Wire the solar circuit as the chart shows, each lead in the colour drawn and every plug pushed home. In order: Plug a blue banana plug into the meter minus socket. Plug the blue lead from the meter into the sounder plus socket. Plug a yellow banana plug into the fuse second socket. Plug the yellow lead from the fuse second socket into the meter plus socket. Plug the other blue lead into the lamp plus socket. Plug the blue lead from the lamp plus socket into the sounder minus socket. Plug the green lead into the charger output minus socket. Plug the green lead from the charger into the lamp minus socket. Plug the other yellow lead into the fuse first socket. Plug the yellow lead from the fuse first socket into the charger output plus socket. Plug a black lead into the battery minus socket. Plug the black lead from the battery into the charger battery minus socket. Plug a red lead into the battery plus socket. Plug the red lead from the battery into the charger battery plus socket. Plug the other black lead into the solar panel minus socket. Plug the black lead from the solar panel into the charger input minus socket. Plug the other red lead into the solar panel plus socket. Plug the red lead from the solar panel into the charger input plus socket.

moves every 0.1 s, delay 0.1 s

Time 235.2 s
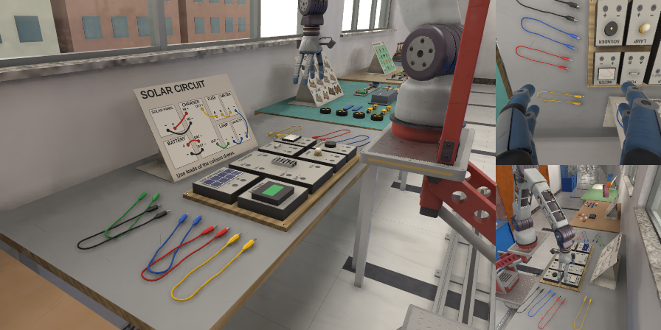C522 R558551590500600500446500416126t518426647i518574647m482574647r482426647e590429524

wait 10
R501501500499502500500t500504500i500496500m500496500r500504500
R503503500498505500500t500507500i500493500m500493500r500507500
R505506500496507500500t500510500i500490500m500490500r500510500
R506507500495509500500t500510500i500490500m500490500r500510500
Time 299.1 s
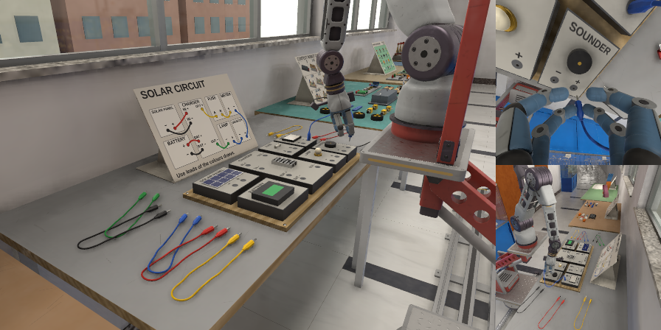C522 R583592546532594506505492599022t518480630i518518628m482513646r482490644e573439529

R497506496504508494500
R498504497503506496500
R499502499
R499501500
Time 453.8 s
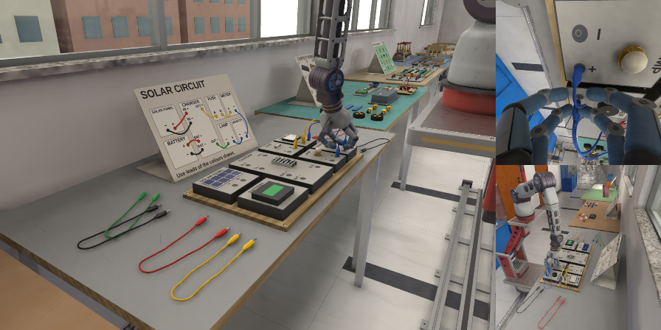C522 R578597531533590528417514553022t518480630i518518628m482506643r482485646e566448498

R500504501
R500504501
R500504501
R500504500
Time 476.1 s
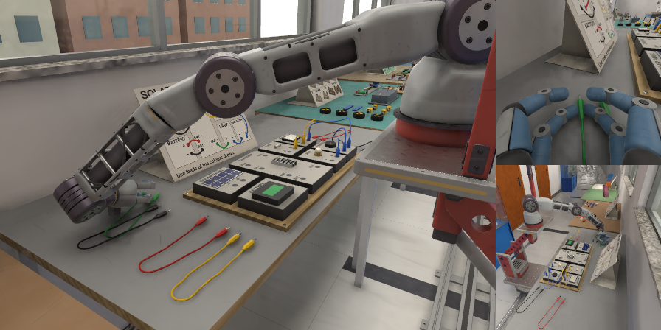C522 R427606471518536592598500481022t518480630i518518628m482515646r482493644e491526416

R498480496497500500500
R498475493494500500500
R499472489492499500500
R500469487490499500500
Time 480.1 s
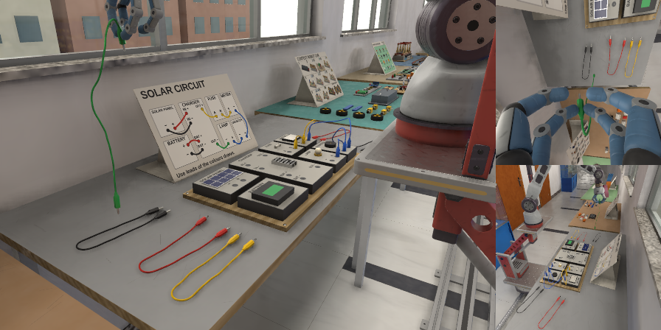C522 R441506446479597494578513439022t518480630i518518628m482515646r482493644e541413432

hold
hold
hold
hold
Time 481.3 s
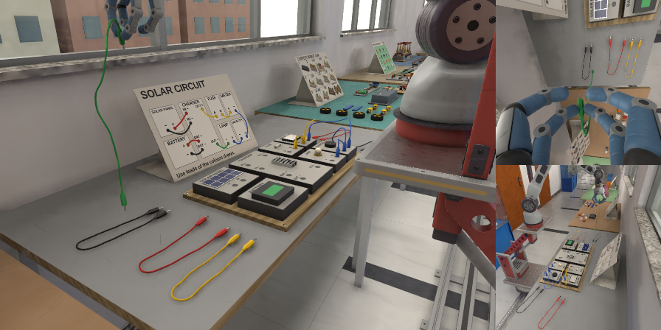C522 R441506446479597494578513439022t518480630i518518628m482515646r482493644e541413432

hold
hold
hold
hold
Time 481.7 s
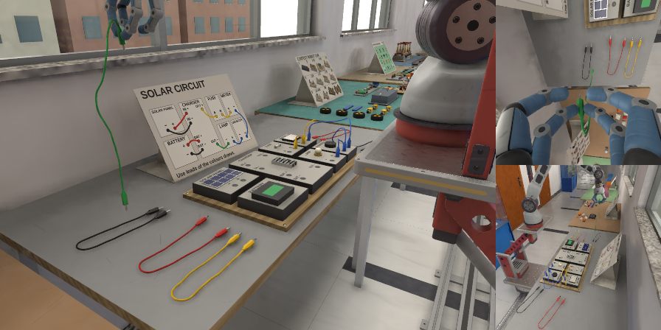C522 R441506446479597494578513439022t518480630i518518628m482515646r482493644e541413432

hold
hold
hold
hold
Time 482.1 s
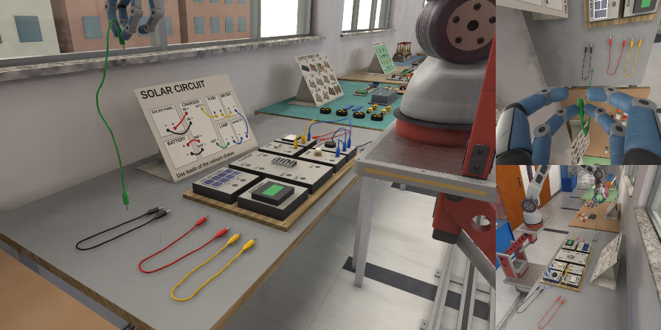C522 R441506446479597494578513439022t518480630i518518628m482515646r482493644e541413432

hold
hold
hold
hold
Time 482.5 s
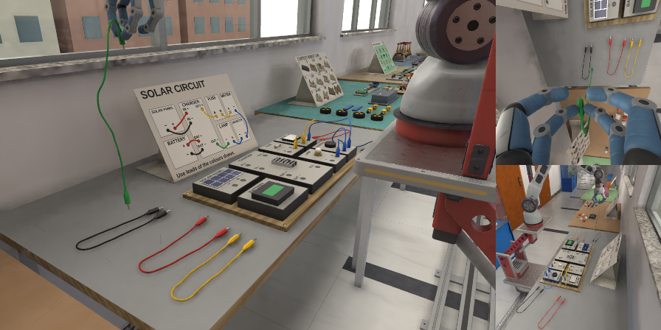C522 R441506446479597494578513439022t518480630i518518628m482515646r482493644e541413432

hold
hold
hold
hold
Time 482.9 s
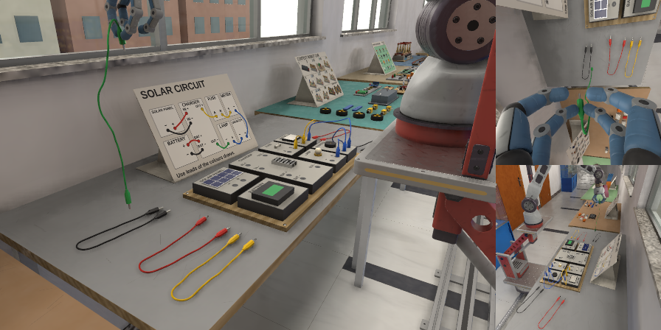C522 R441506446479597494578513439022t518480630i518518628m482515646r482493644e541413432

hold
hold
hold
hold
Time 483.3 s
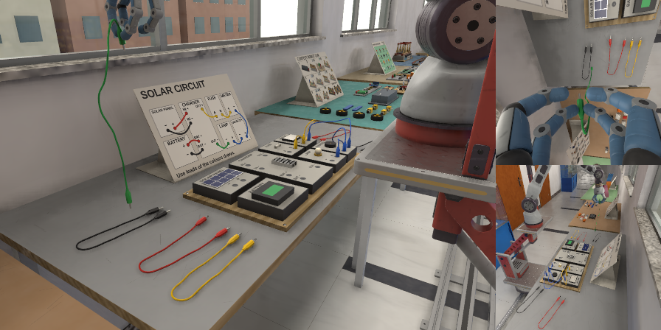C522 R441506446479597494578513439022t518480630i518518628m482515646r482493644e541413432

hold
hold
hold
hold
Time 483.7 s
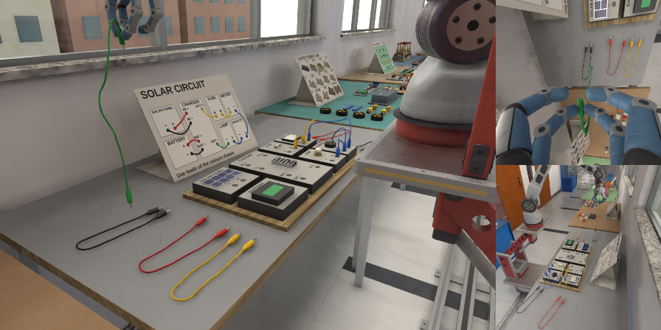C522 R441506446479597494578513439022t518480630i518518628m482515646r482493644e541413432

hold
hold
hold
hold
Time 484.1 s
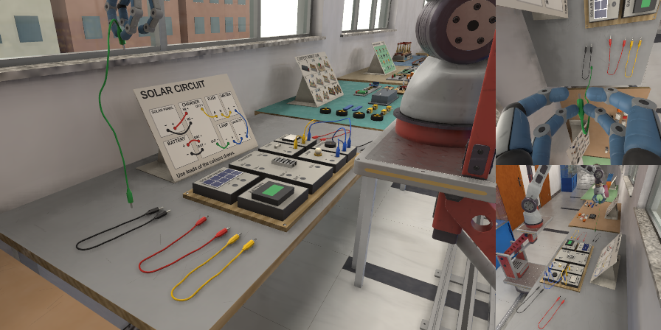C522 R441506446479597494578513439022t518480630i518518628m482515646r482493644e541413432

hold
hold
hold
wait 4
R501500501499501500500
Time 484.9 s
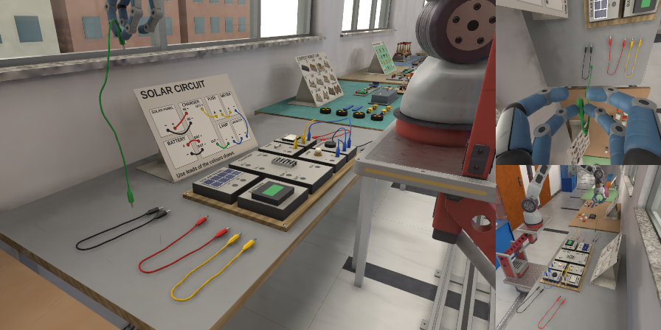C522 R441506446479597494578513439022t518480630i518518628m482515646r482493644e541413432

R503500502499502500500
R505500504499503500500
R507499505500504499500
R508499507499506498500
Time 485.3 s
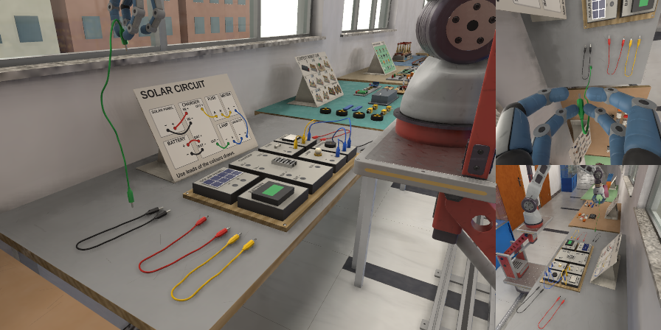C522 R443506447479598493576512436022t518480630i518518628m482515646r482493644e542412432

R510499507499507498500
R512500508499508498500
R514499508499510498500
R515499511498511497500
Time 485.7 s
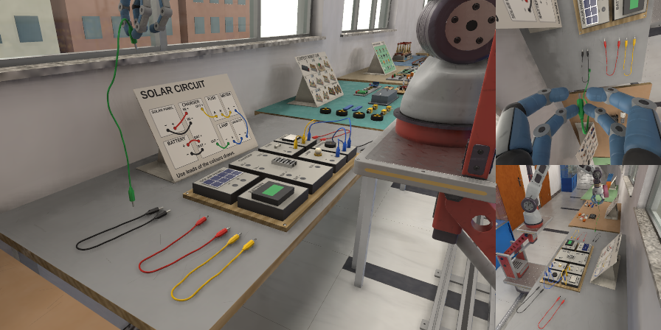C522 R447506450481598494568509427022t518480630i518518628m482515646r482493644e545411433

R517498513498512497500
R519498514498513497500
R521498514499515496500
R523499516499516496500
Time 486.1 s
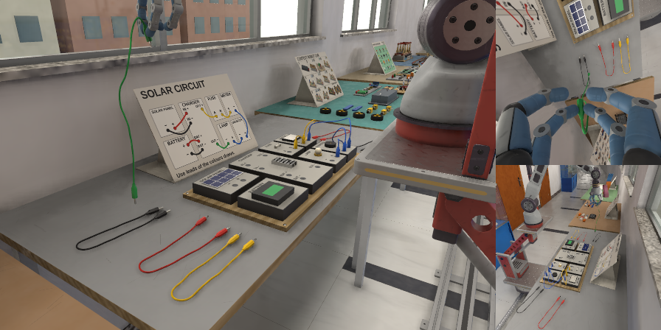C522 R455506456484599495554504416022t518480630i518518628m482515646r482493644e549409434

R523498517498517496500
R524498517498517496500
R524499517498518496500
R525498516499518496500
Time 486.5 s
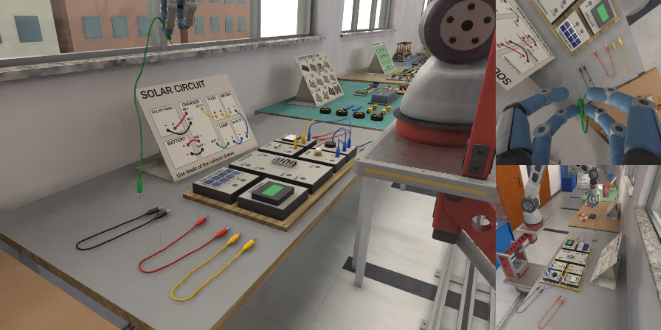C522 R464505463488599496532500405022t518480630i518518628m482515646r482493644e554407435

R524499517499518497500
R523500516499517497500
R523500517499517497500
R522499516499518496500
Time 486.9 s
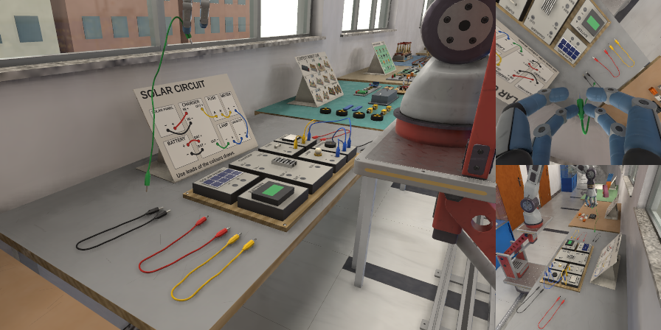C522 R474505470491600497508497400022t518480630i518518628m482515646r482493644e559405436

R522499516499518496500
R521499515499518497500
R521499516500518497500
R522499516500518497500
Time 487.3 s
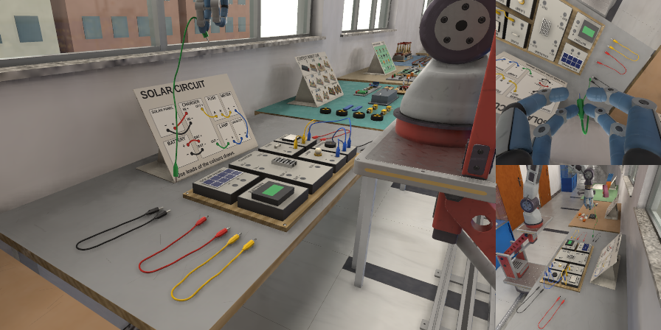C522 R483504476495600497482496402022t518480630i518518628m482515646r482493644e563404437

R522499516499517497500
R522498517499517497500
R521498516500518497500
R520499515500517497500
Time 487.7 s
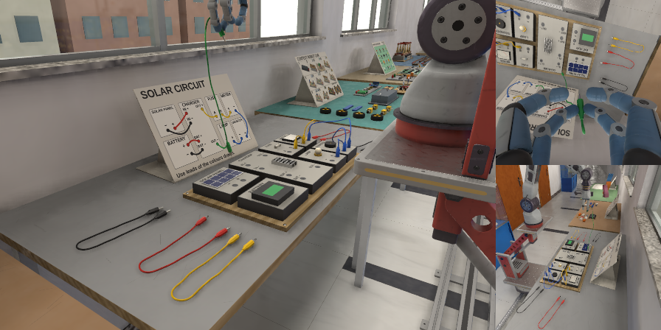C522 R492504483498600497458497409022t518480630i518518628m482515646r482493644e566403439

R519500514500516498500
R516500513500514498500
R515499512500513498500
R512499510500512498500
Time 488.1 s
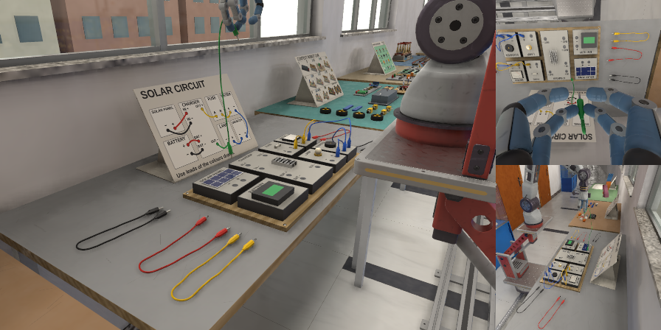C522 R499504488501600497440498420022t518480630i518518628m482515646r482493644e568402440

R512499509501511498500
R511499507501509499500
R510500507500508499500
R508500506500507499500
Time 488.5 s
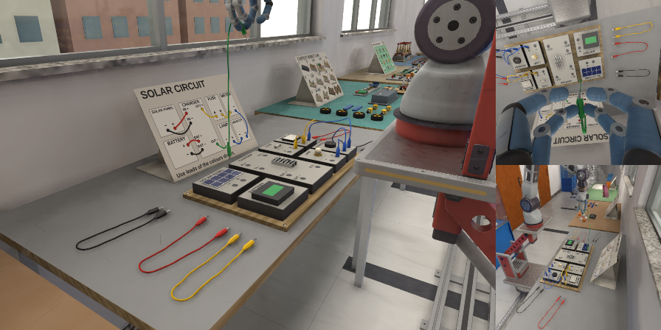C522 R503503492502600497430499429022t518480630i518518628m482515646r482493644e570402440

R506500505500505499500
R505500503500504499500
R503500503500503500500
hold
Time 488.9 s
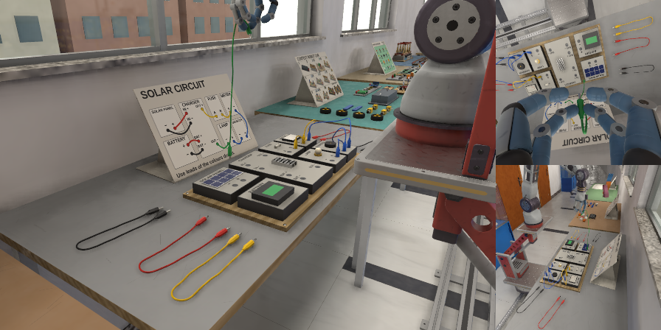C522 R505503493503600497425500433022t518480630i518518628m482515646r482493644e570402440

R501500501
hold
hold
hold
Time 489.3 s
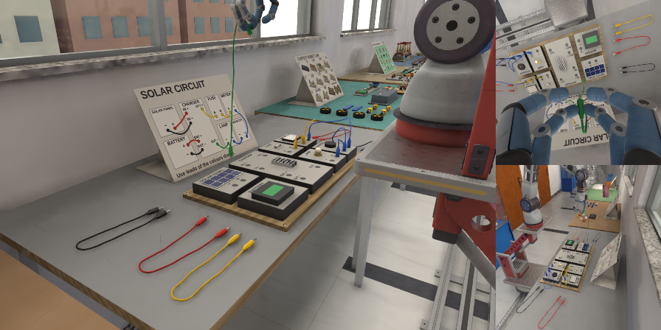C522 R506503494502600497425500434022t518480630i518518628m482515646r482493644e571402440

hold
hold
hold
hold
hold
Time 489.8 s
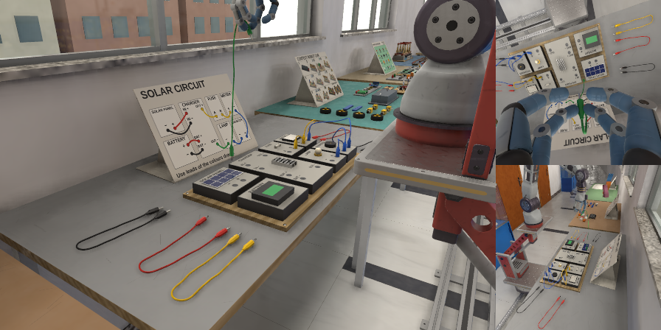C522 R505503494502600497425500434022t518480630i518518628m482515646r482493644e571402440

hold
hold
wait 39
R501501502500501500500
R503502504
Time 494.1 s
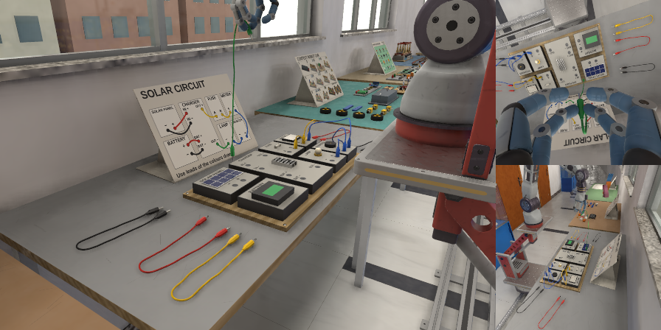C522 R506503494502600497425500434022t518480630i518518628m482515646r482493644e571402441

R505503506499502499500
R507504507499503499500
R509506510499504499500
R511509511499504499500
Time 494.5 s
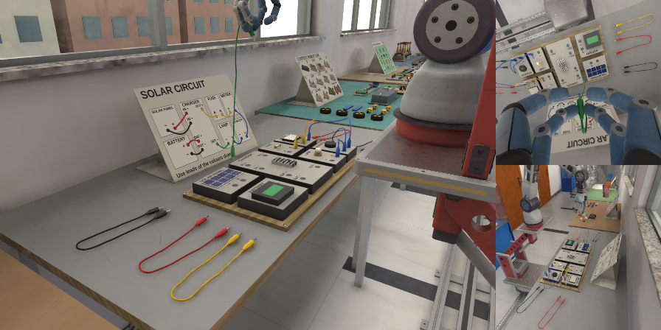C522 R508505496503600496423500436022t518480630i518518628m482515646r482493644e570402442

R510514510498506500500
R510518508498507502500
R509523505498509503500
R507526503498510504500
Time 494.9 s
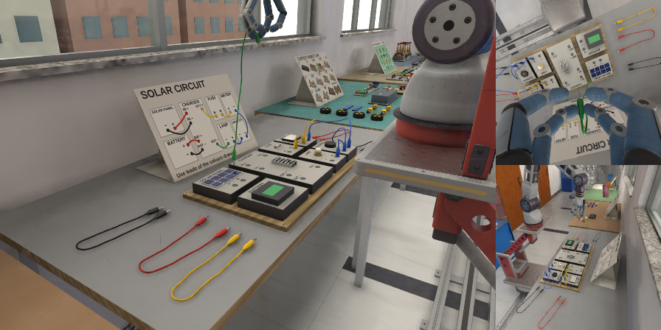C522 R512511500502600493418497443022t518480630i518518628m482515646r482493644e570403446

R507529501498511504500
R508529501498512505500
R508529500498513505500
R509528499499514505500
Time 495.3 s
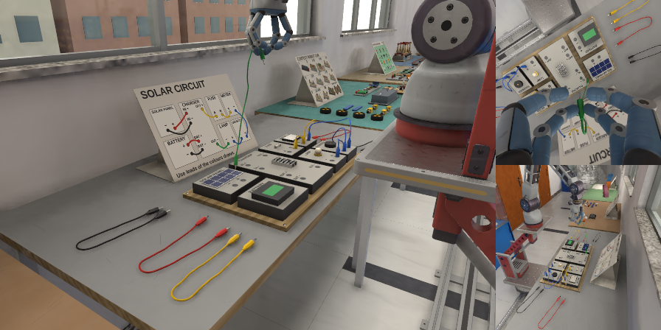C522 R515523500494599490410491457022t518480630i518518628m482515646r482493644e569405450

R510527498500515506500
R510525497501516507500
R511523497502517506500
R511522496502517505500
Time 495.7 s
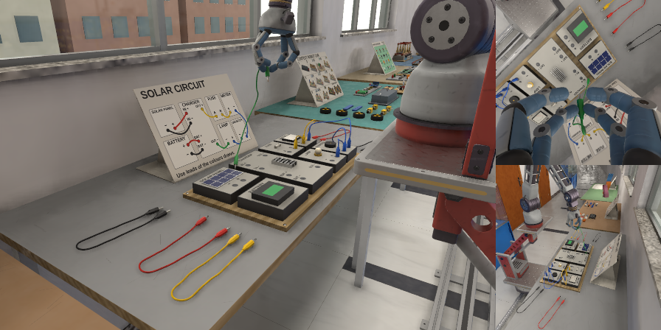C522 R518533500484598492404483477022t518480630i518518628m482515646r482493644e570405452

R511522496503517505500
R511522496503518504500
R512522496504518503500
R512523497505517502500
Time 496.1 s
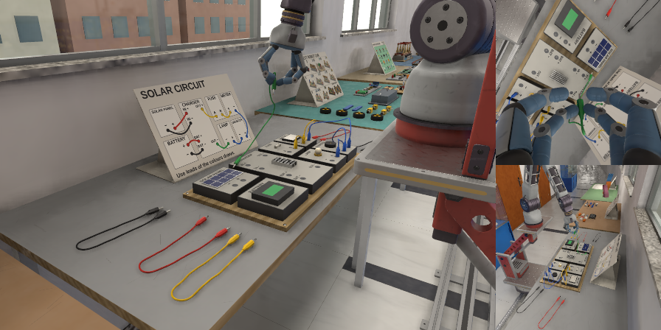C522 R522542499477597501403477501022t518480630i518518628m482515646r482493644e570405453

R512524497505517501500
R511524496506516500500
R510524496506515498500
R511524496506514496500
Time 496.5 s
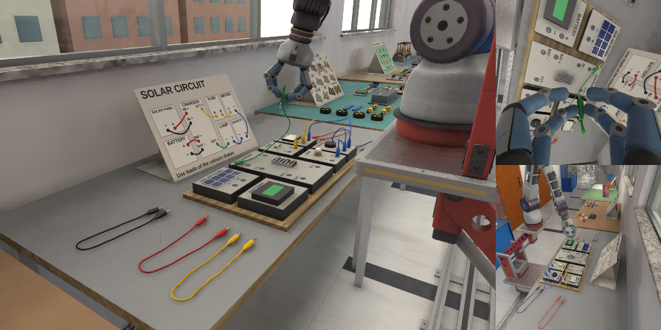C522 R527552498478597513406475522022t518480630i518518628m482515646r482493644e567407456

R512526498507514495500
R513527497508513495500
R514527497508511494500
R514526498507510493500
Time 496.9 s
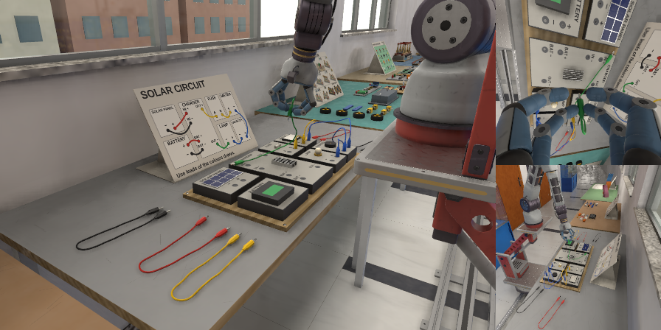C522 R532562497487596526410478537022t518480630i518518628m482515646r482493644e557413461

R516526498506508492500
R516526498505507492500
R516525499504506492500
R515524500503505492500
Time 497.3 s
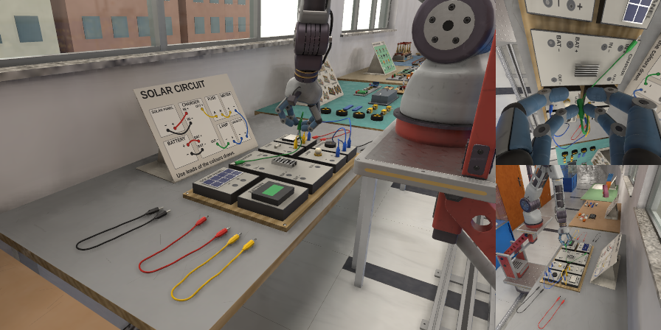C522 R539573497501594534412484545022t518480630i518518628m482515646r482493644e546421467

R516523499503505492500
R517523498503505493500
R517523498503504493500
R515521498502503494500
